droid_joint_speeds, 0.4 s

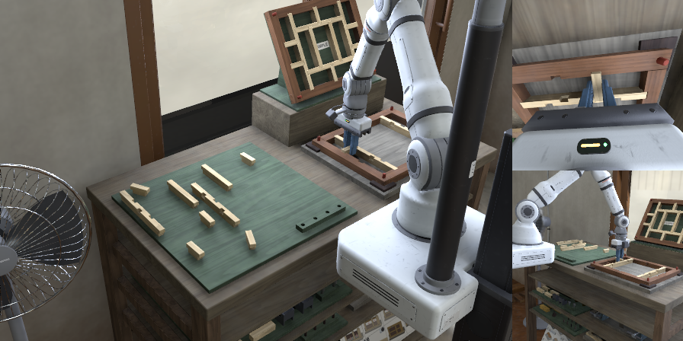R joints 27 42 108 1 28 63, 562 -239 47, -1 -1 -100, 100 -2 0, 15. Torso joints 588. Camera -490 996 996, 65 -53 -54, -63 -78 1

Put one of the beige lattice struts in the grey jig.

[0.01, 0.04, -0.01, 0.03, -0.04, -0.04, 1.00, 0.000]
